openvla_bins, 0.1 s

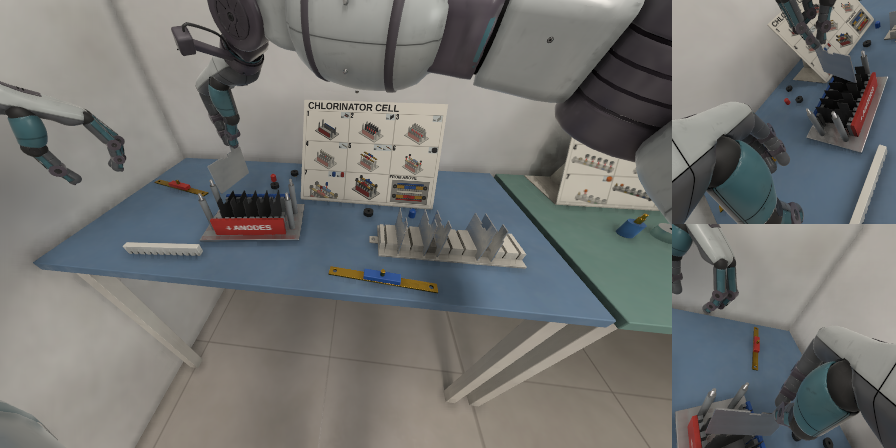R -235 -189 496, -10 71 69, -72 -54 44, 0, tips 20 51 152, 25 65 154, 9 56 79. L -506 -116 468, 0 76 65, -60 52 -61, 50, tips 22 -23 153, 30 -93 154, 6 -93 154. Camera 421, 0 -76 -65

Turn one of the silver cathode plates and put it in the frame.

121 127 130 128 117 119 0 128 128 128 128 128 128 128 128 128 128 128 128 128 128 128 108 128 128 128 128 128 128 128 128 128
